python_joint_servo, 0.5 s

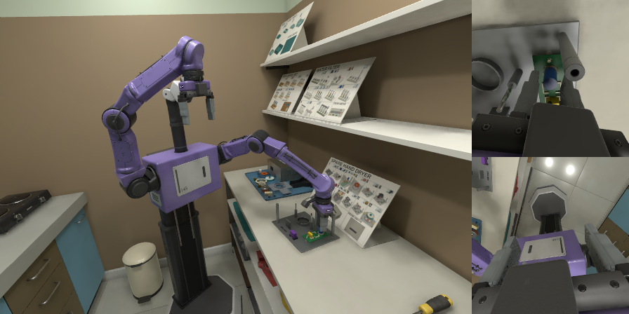R joints 169 8 52 60 59 -164 117, 352 -74 598, 0 0 -100, 0 -100 0, 94. L joints 116 -2 -17 65 38 -65 51, 617 323 64, -1 -1 -100, 78 -62 0, 32. Torso joints 785. Base. Camera 975 -497 682, -70 65 -30, 70 71 -8
right.servo_j([2.958, 0.136, 0.899, 1.052, 1.032, -2.859, 2.051])
right.gripper.move(0.094)
left.servo_j([2.032, -0.037, -0.302, 1.133, 0.668, -1.132, 0.885])
left.gripper.move(0.032)
torso.move(0.785)
base.move(0.000, 0.000, 0.000)

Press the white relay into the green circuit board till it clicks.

right.servo_j([2.957, 0.133, 0.899, 1.050, 1.034, -2.860, 2.052])
left.servo_j([2.272, -0.001, -0.372, 1.395, 0.661, -1.119, 0.748])
left.gripper.move(0.037)
